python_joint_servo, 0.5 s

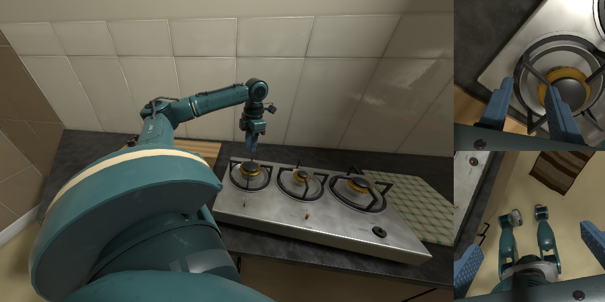R joints 141 20 -97 69 -47 115 -124, 403 -107 479, 0 0 -100, 0 -100 0, 110. L joints 87 82 -76 99 92 -101 4, 400 463 172, 0 -1 -100, -24 -97 0, 36. Torso joints 402. Base. Head 60 34. Camera 73 77 489, 41 72 -56, 87 -50 0
right.servo_j([2.453, 0.354, -1.698, 1.206, -0.827, 2.016, -2.169])
right.gripper.move(0.110)
left.servo_j([1.523, 1.430, -1.320, 1.734, 1.602, -1.769, 0.063])
left.gripper.move(0.036)
torso.move(0.402)
base.move(0.000, 0.000, 0.000)
head.move(1.051, 0.599)

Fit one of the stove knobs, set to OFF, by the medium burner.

left.servo_j([1.493, 1.564, -1.317, 1.739, 1.603, -1.744, -0.134])
